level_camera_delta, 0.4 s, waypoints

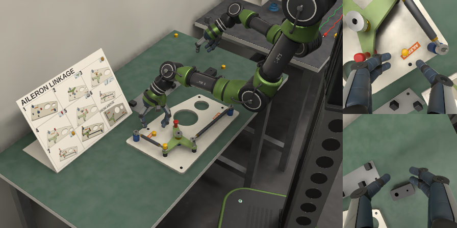R 175 1155 1762, -33 92 24, 82 15 55, 40, tips 0 -29 145, 12 28 147, -12 28 146. L -30 1214 1317, 6 99 -14, -99 4 -12, 54, tips 0 44 147, 12 -27 146, -12 -27 146. Base. Camera 1270, 2 66 75, 100 -2 0

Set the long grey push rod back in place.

R504498498500499499499t500500500i500500500m500500500 L590440500532540539485t500485498i500500500m500500500 B500500500
